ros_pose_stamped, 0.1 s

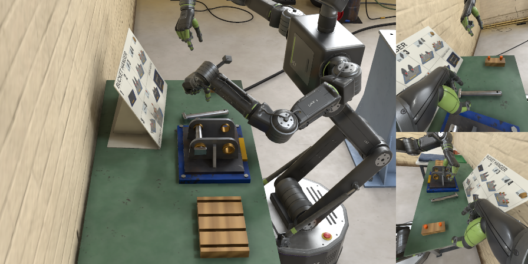R 421 -301 1035, -32 31 -89, 70 71 -1, 41, tips 15 8 124, 15 85 126, 6 44 74, -10 40 66, -22 39 60. L 487 6 995, -30 -17 -94, -36 93 -5, 28, tips 15 -17 124, 15 -76 125, 6 -43 74, -10 -40 66, -22 -39 60. Base. Camera 1008 1538 2072, -25 -75 -61, -96 29 3
right_pose: {position: {x: 0.4213, y: -0.3009, z: 1.0354}, orientation: {x: -0.371, y: -0.900, z: -0.084, w: 0.214}}
right_gripper: {position: 0.0414}
right_thumb: {thumb_x: 0.0148, thumb_y: 0.0082, thumb_z: 0.1243}
right_index: {index_x: 0.0151, index_y: 0.0855, index_z: 0.1255}
right_middle: {middle_x: 0.0061, middle_y: 0.0435, middle_z: 0.0742}
right_ring: {ring_x: -0.0100, ring_y: 0.0399, ring_z: 0.0659}
right_little: {little_x: -0.0215, little_y: 0.0391, little_z: 0.0596}
left_pose: {position: {x: 0.4873, y: 0.0057, z: 0.9947}, orientation: {x: 0.178, y: -0.969, z: 0.055, w: 0.165}}
left_gripper: {position: 0.0276}
left_thumb: {thumb_x: 0.0150, thumb_y: -0.0172, thumb_z: 0.1239}
left_index: {index_x: 0.0151, index_y: -0.0763, index_z: 0.1253}
left_middle: {middle_x: 0.0061, middle_y: -0.0434, middle_z: 0.0744}
left_ring: {ring_x: -0.0100, ring_y: -0.0400, ring_z: 0.0664}
left_little: {little_x: -0.0216, little_y: -0.0389, little_z: 0.0600}
base: {forward: 0.0000, left: 0.0000, turn_left: 0.000}

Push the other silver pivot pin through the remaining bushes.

right_pose: {position: {x: 0.4218, y: -0.3001, z: 1.0351}, orientation: {x: -0.370, y: -0.900, z: -0.083, w: 0.215}}
right_thumb: {thumb_x: 0.0150, thumb_y: 0.0082, thumb_z: 0.1244}
right_index: {index_x: 0.0151, index_y: 0.0857, index_z: 0.1255}
right_middle: {middle_x: 0.0063, middle_y: 0.0435, middle_z: 0.0743}
right_ring: {ring_x: -0.0101, ring_y: 0.0399, ring_z: 0.0660}
right_little: {little_x: -0.0210, little_y: 0.0391, little_z: 0.0591}
left_pose: {position: {x: 0.4787, y: -0.0119, z: 0.9674}, orientation: {x: 0.111, y: -0.981, z: 0.034, w: 0.154}}
left_gripper: {position: 0.0280}
left_thumb: {thumb_x: 0.0152, thumb_y: -0.0171, thumb_z: 0.1239}
left_index: {index_x: 0.0150, index_y: -0.0766, index_z: 0.1253}
left_middle: {middle_x: 0.0060, middle_y: -0.0442, middle_z: 0.0741}
left_ring: {ring_x: -0.0098, ring_y: -0.0401, ring_z: 0.0668}
left_little: {little_x: -0.0214, little_y: -0.0389, little_z: 0.0601}
base: {forward: 0.0000, left: 0.0001, turn_left: 0.000}
